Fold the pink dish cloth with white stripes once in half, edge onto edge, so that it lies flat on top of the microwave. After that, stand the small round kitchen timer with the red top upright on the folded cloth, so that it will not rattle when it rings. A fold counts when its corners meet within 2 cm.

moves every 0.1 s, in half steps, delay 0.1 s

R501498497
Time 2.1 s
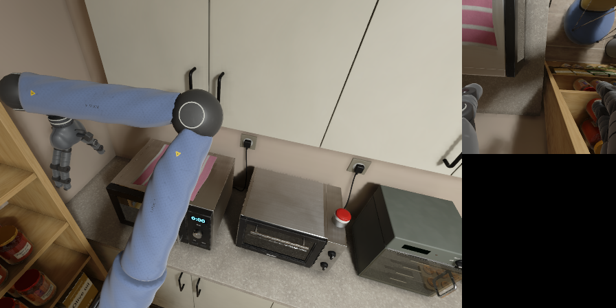C540 R378648407500600500472500404152t500408677i515590678m485590678e483570370

R501494496
R501488496e501494504
R502480495e502486506
R503474497e503480508
R503468497e500474506
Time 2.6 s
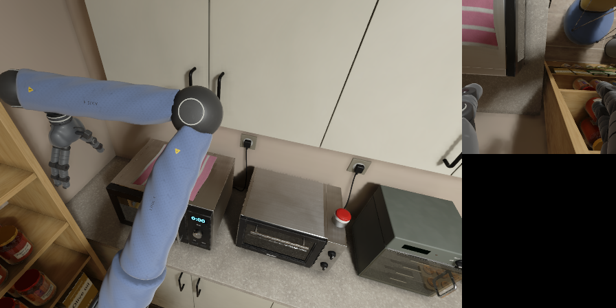C540 R378645406500600500472500404152t500408677i515590678m485590678e483567369

R501460497e499466504
R501452496e498460501
R501446496e497456497
R503450497e498460501
R503456497e502464506
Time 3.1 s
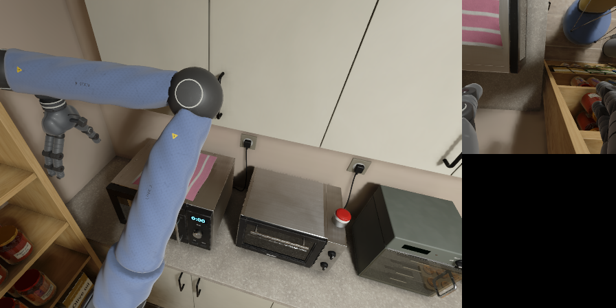C540 R378633406500600500472500404152t500408677i515590678m485590678e483557368

R501460497e500464506
R501458497e499462504
R502456495e501462504
R502458495e503464508
R502458495e501464508
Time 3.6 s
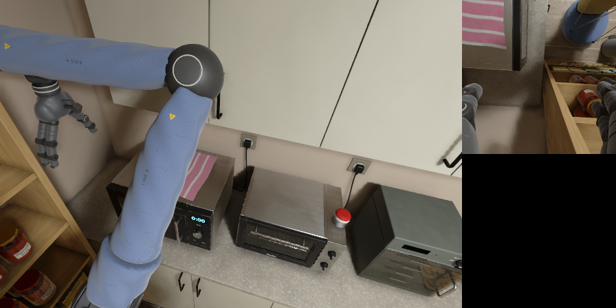C540 R378622406500600500472500404152t500408677i515590678m485590678e483546368

R501456497e499462504
R501456497e499462504
R502458495e502464506
R502460495e502464506
R503456497e499462504
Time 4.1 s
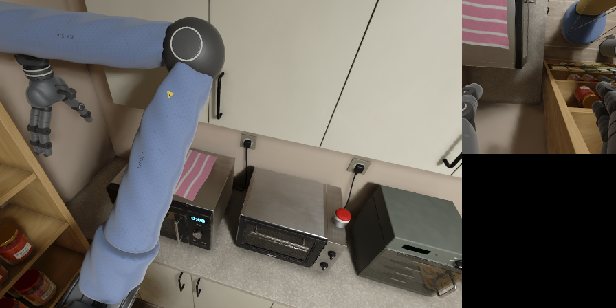C540 R378611406500600500472500404152t500408677i515590678m485590678e483534368

R501456497e500462506
R501456496e500462506
R502458495e502462506
R503456497e501462504
R503456497e500464506
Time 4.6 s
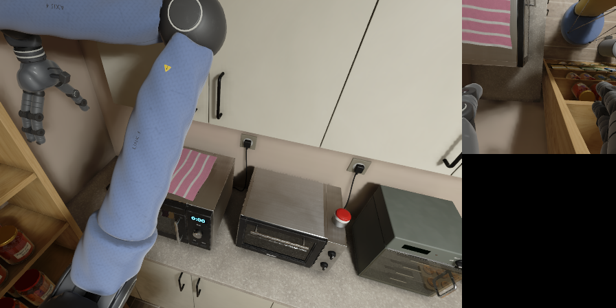C540 R378600406500600500472500404152t500408677i515590678m485590678e483523368

R501456496e499464504
R501460496e500464506
R502456495e499462504
R503456497e501462504
R503458497e502464506
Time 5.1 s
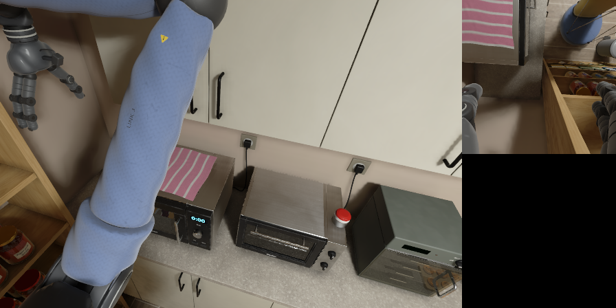C540 R378588407500600500472500404152t500408677i515590678m485590678e483512368

R502458495e500464506
R501458496e500464506
R501458496e500464506
R502458495e501464504
R503460497e502464506
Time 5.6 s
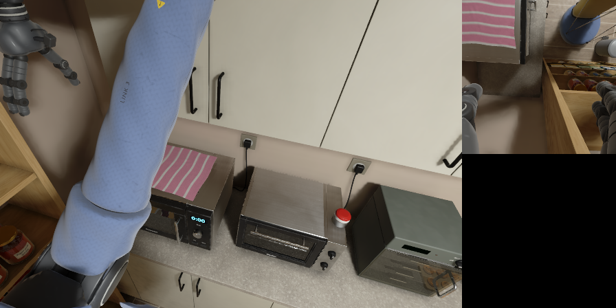C540 R378577407500600500472500404152t500408677i515590678m485590678e483501369

R503462497e503466509
R502468495e503468514
R501476496e502478512
R501484497e500490506
Re501498502
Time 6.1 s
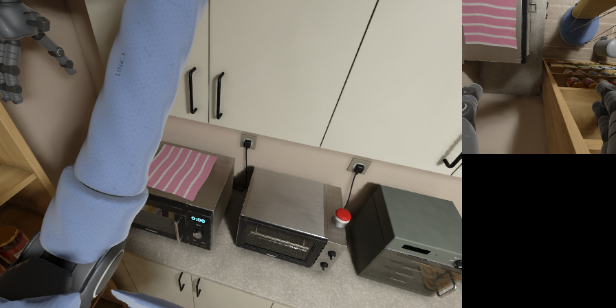C540 R378570407500600500472500404152t500408677i515590678m485590678e483491370

R502494495
hold
hold
hold
R506526494504494499500t500504500i500496500m500496500
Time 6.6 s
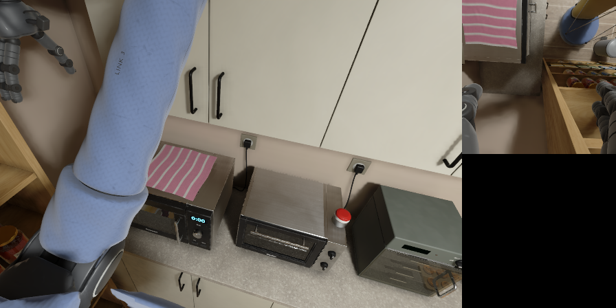C540 R378569407500600500472500404152t500408677i515590678m485590678e483491370

R512558491505490496500t500512500i500488500m500488500
R516580492507486495500
R518592491508482493500t500510499i500490499m500490499
R519598489508480493500t500507499i500490499m500490499
R519600487508480493500t500506500i500489500m500489500
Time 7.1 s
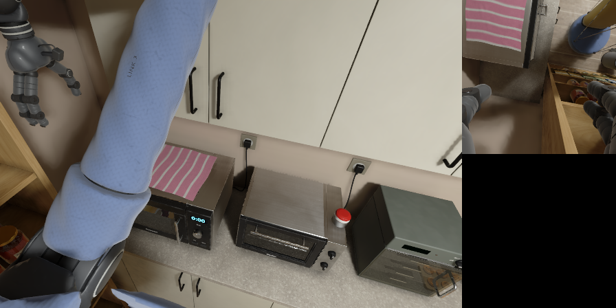C540 R381590406505600506485507401131t500422677i515576678m485576678e486497377

R521600488506480494500t500506500i500495500m500495500
R522600490506480494500t500507500i500495500m500495500
R523600492505478492500t500499500i500497500m500497500
R525598493505478492500t500508502i500488501m500488501
R526598495505478492500t500503500i500499500m500499500e489534545
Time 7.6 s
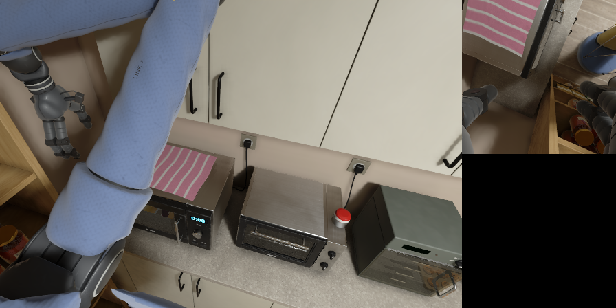C540 R387619404511599513506513401114t500429677i515566678m485566678e484505390

R529598498504476492500t500506500i500496500m500496500e487536545
R532596499502472493500t500500499i500505500m500505500e485520529
R536596504501470491500e480506516
R541592506499470492500e491524527
R546586511497468492500e512548540
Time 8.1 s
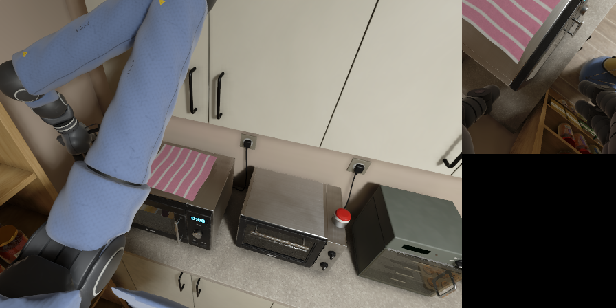C540 R395647406515597518532513406109t500434677i515565679m485565679e478511398

R552576519496466495500e532554535
R554566525494464496500e542548523
R555554527492464496500e550540509
R553544530490466497500
R554538531490466497500
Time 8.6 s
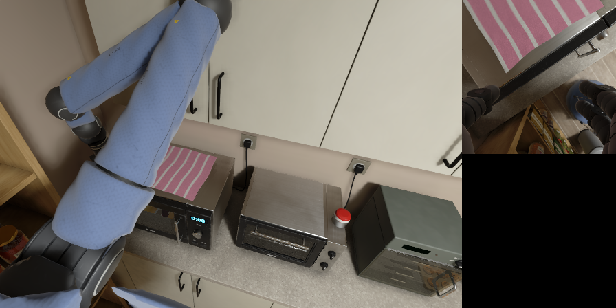C540 R409667413514598517562505422110t500434677i515566679m485566679e486522405

R553534534491464499500
R553530536491464499500
R555528540492466501500
R551530541494466500500
R547532540496466499500
